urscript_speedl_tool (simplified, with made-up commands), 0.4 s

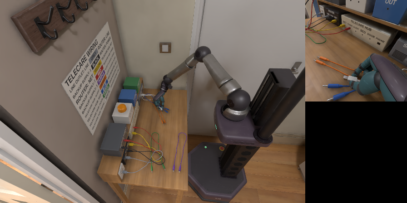R -3 1029 882, 16 87 -47, -94 0 -33, 1, tips 16 33 125, 18 55 126, 6 43 65, -9 40 58, -21 40 53. Base. Camera 1845, -5 73 68, 100 6 0

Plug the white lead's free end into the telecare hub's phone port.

speedl(in_tool([0.014, 0.019, -0.035, -0.12, 0.00, 0.22]), a=5)
rq_move(255)
set_thumb([0.000, 0.000, 0.000])
set_index([0.000, 0.000, 0.000])
set_middle([0.000, 0.003, -0.004])
set_ring([-0.001, 0.001, -0.002])
set_little([-0.001, 0.002, -0.002])
set_base([0.000, 0.000, 0.000])
